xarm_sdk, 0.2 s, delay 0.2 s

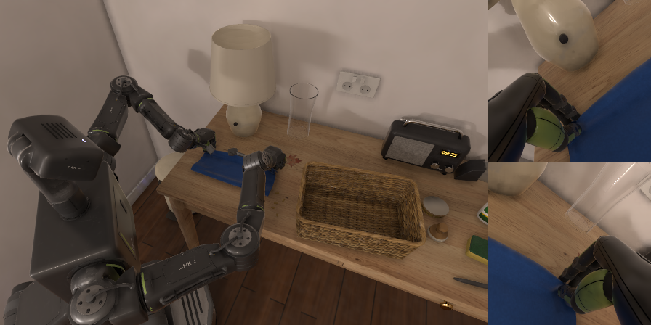R 611 166 30, 19 15 -97, 76 60 25, 0, tips 16 35 124, 22 50 126, 3 49 126, -12 47 122, -28 49 109. L 429 343 28, 18 16 -97, -71 -66 -24, 1, tips 15 -34 124, 21 -50 126, 4 -49 126, -13 -47 122, -27 -49 110. Camera 263 -506 863, 23 64 -73, 93 -36 -3
right.set_servo_cartesian([610.7, 166.5, 30.3, 165.8, 0.0, 128.4])
right.set_gripper_position(0)
right.move_thumb(16.0, 34.8, 123.8)
right.move_index(21.6, 50.4, 125.7)
right.move_middle(2.8, 48.7, 126.3)
right.move_ring(-12.2, 46.9, 121.5)
right.move_little(-27.8, 49.2, 108.7)
left.set_servo_cartesian([429.2, 343.2, 28.5, -166.2, -0.3, -47.1])
left.set_gripper_position(5)
left.move_thumb(15.4, -33.7, 123.9)
left.move_index(21.3, -49.9, 125.5)
left.move_middle(3.9, -48.6, 126.3)
left.move_ring(-12.7, -47.0, 121.8)
left.move_little(-27.3, -49.0, 109.6)

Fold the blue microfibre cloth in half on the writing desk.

right.set_servo_cartesian([610.1, 163.9, 40.1, 155.6, 0.2, 128.1])
right.set_gripper_position(79)
right.move_thumb(15.5, 28.6, 123.3)
right.move_index(21.2, 65.8, 126.8)
right.move_middle(2.9, 67.3, 126.0)
right.move_ring(-13.3, 69.6, 123.1)
right.move_little(-29.6, 69.4, 110.5)
left.set_servo_cartesian([427.8, 341.5, 38.6, -156.1, -0.2, -47.3])
left.set_gripper_position(77)
left.move_thumb(15.3, -28.2, 123.4)
left.move_index(21.1, -66.1, 125.7)
left.move_middle(4.0, -67.2, 126.0)
left.move_ring(-13.8, -68.1, 122.4)
left.move_little(-29.5, -71.1, 110.2)
